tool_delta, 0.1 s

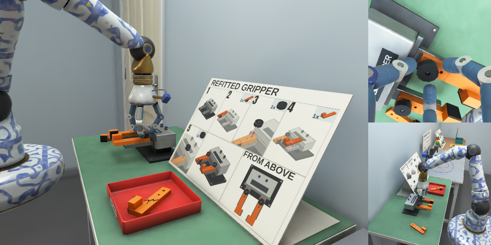R -124 220 746, 0 100 -1, -89 0 -45, 36, tips 0 -26 146, 22 13 146, -22 13 146. Base. Camera 1165, 1 24 97, 100 -2 0

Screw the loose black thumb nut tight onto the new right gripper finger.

R499500503500500500499t500500500i500500500m500500500 B500500500
